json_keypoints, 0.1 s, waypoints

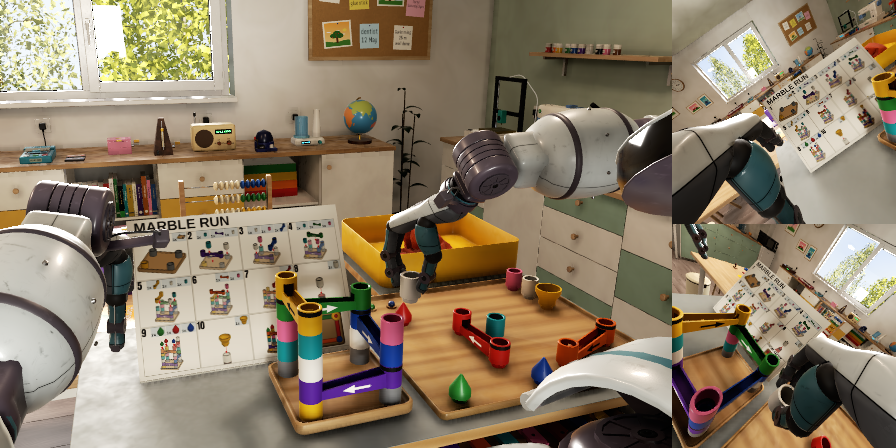R 716 -35 195, 1 0 -100, 97 23 1, 28, tips 21 34 153, 33 81 154, 9 83 155. L 807 445 205, 20 -6 -98, -94 26 -21, 119, tips 22 14 152, 30 -130 154, 6 -130 154. Camera -97 578 604, 83 -47 -29, -49 -87 1
{"right": {"points": [714.2, -35.1, 314.7, 692.6, -40.0, 194.4, 739.2, -29.0, 195.1], "thumb": [21.3, 33.7, 152.8], "index": [33.2, 81.1, 154.3], "middle": [8.6, 82.9, 154.6]}, "left": {"points": [782.9, 452.0, 322.8, 741.3, 463.0, 191.0, 872.4, 427.1, 219.8], "thumb": [21.5, 13.6, 151.9], "index": [29.9, -129.6, 153.6], "middle": [5.8, -130.1, 154.5]}}

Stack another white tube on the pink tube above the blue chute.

{"right": {"points": [653.7, 32.8, 366.5, 637.4, 29.7, 246.5, 669.6, 35.5, 246.4], "thumb": [23.3, 52.6, 147.8], "index": [32.4, 72.5, 151.7], "middle": [8.4, 73.4, 151.1]}, "left": {"points": [784.5, 451.0, 322.8, 741.5, 461.9, 191.4, 873.3, 427.5, 219.0]}}
